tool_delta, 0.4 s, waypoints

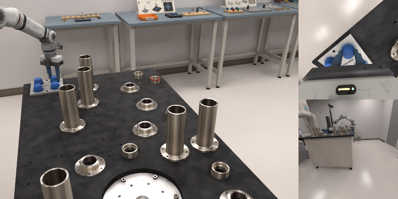R -522 590 1395, 0 100 -1, 97 0 -26, 37. Base. Camera 1420, 0 46 89, 100 1 0

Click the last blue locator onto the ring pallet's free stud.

R500500526500500500490
